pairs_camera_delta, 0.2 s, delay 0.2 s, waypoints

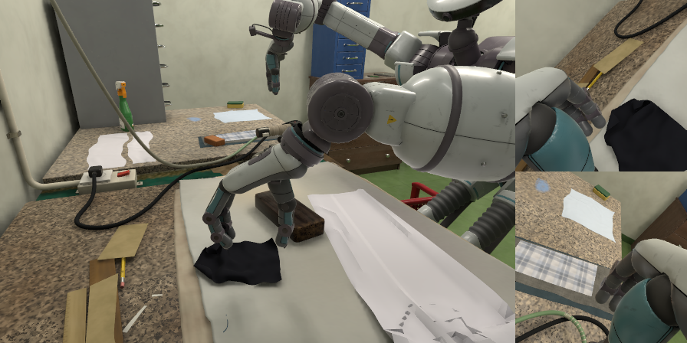R 58 -296 1183, 2 93 37, -7 -37 93, 52, tips 22 21 153, 30 94 154, 6 94 154. L -6 105 563, 0 93 37, 99 5 -12, 69, tips 21 -12 154, 30 -101 155, 6 -101 155. Camera 402, -2 -93 -37

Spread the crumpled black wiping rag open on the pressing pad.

R: position x=+0 y=+0 z=+0 rotation rx=+0.2 ry=+0.0 rz=+0.1 grip=+1 thumb thumb_x=+0 thumb_y=+0 thumb_z=+0 index index_x=+0 index_y=+1 index_z=+1 middle middle_x=+0 middle_y=+1 middle_z=+0 | L: position x=-17 y=+9 z=+17 rotation rx=-0.5 ry=+10.7 rz=+4.6 grip=-25 thumb thumb_x=+0 thumb_y=-15 thumb_z=+0 index index_x=+0 index_y=+11 index_z=+0 middle middle_x=+0 middle_y=+12 middle_z=+0
